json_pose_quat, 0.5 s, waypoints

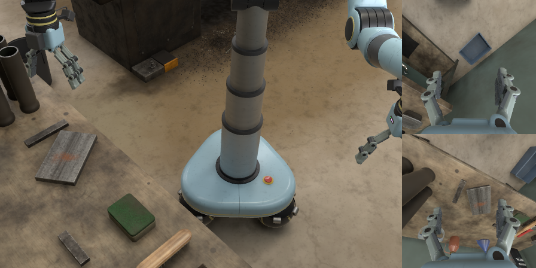R 396 -511 162, 16 -3 -99, 29 96 2, 104. L 615 241 132, 0 0 -100, 0 100 0, 104. Camera 1181 -143 799, -69 -1 -72, -2 100 0
{"right": {"position": [0.396, -0.511, 0.162], "rotation": [0.079, 0.148, 0.986, -0.002], "gripper": 0.104}, "left": {"position": [0.615, 0.241, 0.132], "rotation": [0.001, 0.000, -1.000, 0.000], "gripper": 0.104}}

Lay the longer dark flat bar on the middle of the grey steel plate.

{"right": {"position": [0.427, -0.517, 0.093], "rotation": [0.186, 0.368, 0.911, 0.017]}, "left": {"rotation": [0.000, 0.000, -1.000, 0.000]}}
